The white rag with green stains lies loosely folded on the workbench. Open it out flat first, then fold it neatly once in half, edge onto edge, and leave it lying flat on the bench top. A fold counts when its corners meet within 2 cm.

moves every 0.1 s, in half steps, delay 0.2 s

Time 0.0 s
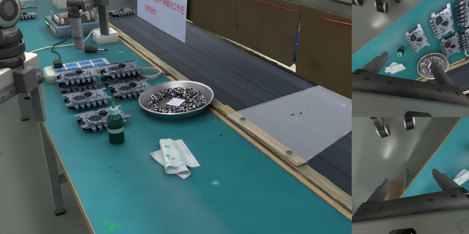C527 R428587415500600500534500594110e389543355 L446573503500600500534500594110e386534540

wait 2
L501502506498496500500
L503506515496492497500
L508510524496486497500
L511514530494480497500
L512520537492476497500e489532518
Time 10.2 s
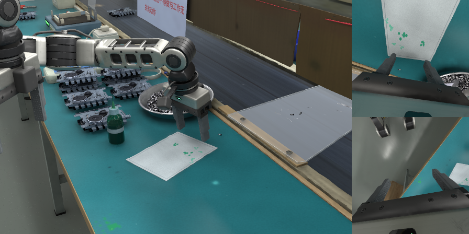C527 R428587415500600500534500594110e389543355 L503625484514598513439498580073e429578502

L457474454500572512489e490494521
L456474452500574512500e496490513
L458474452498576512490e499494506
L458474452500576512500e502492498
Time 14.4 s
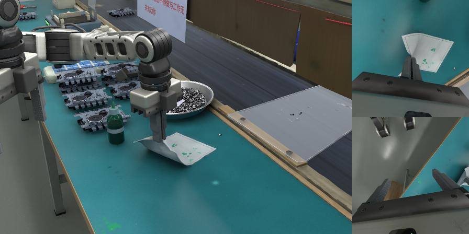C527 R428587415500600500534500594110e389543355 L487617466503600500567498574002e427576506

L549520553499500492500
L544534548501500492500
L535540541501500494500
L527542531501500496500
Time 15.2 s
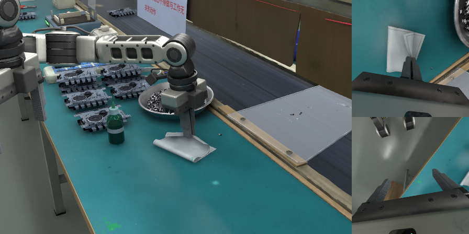C527 R428587415500600500534500594110e389543355 L503629483510600500567493574002e428578503

L502502500
hold
hold
L500500500500500500524
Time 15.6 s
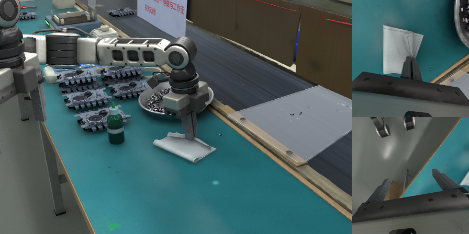C527 R428587415500600500534500594110e389543355 L503630484510600500567493574002e428578503

hold
hold
hold
hold
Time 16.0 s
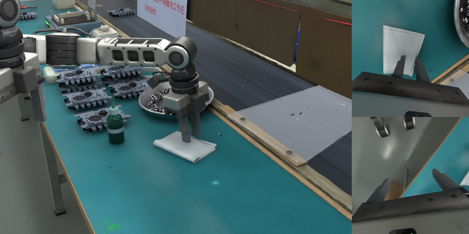C527 R428587415500600500534500594110e389543355 L503630484510600500567493574026e428578503

L503496505
L508490510500500500504
L509470508
L506448503500500500522
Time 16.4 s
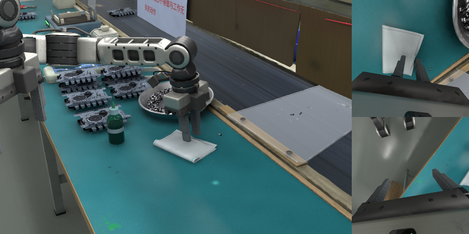C527 R428587415500600500534500594110e389543355 L504629485510600500567493574028e429577502

L496428497
L486416487500500500530e500460514
L472416477e494468523
L461424471500500500521e492482525
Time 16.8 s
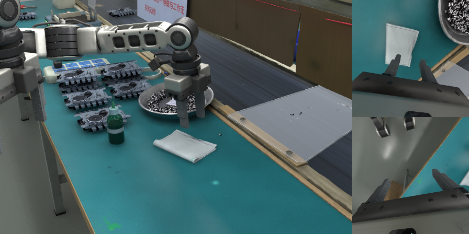C527 R428587415500600500534500594110e389543355 L504614484510599500567493574079e429570503

L467446478e493488519
L480468486e496490509
L491486494
hold
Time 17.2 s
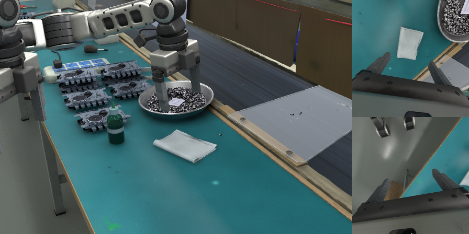C527 R428587415500600500534500594110e389543355 L497602479511599501567492574100e428567507

hold
hold
hold
hold
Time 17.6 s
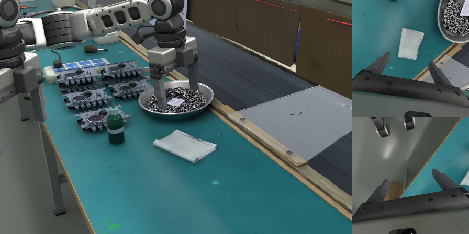C527 R428587415500600500534500594110e389543355 L497601479510599500567493574100e428567507

hold
hold
hold
hold
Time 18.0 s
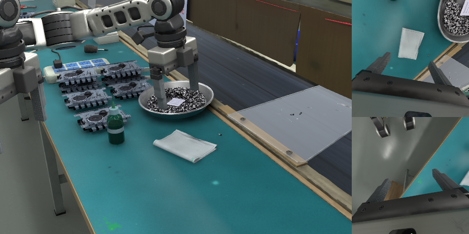C527 R428587415500600500534500594110e389543355 L497601479510599500567493574100e428567507

hold
hold
hold
hold
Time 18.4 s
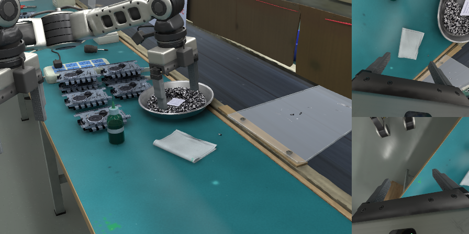C527 R428587415500600500534500594110e389543355 L497601479510599500567493574100e428567507

done
